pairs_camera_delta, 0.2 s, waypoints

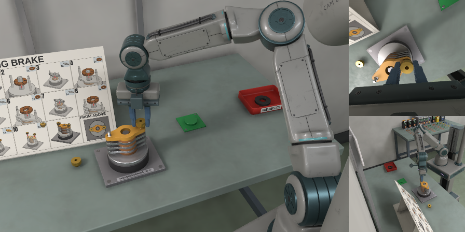R -96 16 1071, 1 79 61, 100 2 -4, 28. Camera 1657, -1 -79 -61

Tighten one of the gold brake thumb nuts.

position x=+0 y=+2 z=+1 rotation rx=+0.5 ry=+44.9 rz=+34.7 grip=-28
